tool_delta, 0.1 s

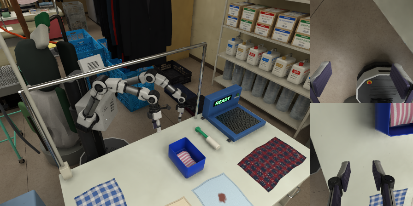R -8 872 902, 8 98 -16, 46 -17 -87, 39. L 202 1172 1344, 0 100 0, -26 0 -97, 96. Camera 1890, -1 60 80, 100 2 0

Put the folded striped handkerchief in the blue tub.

done
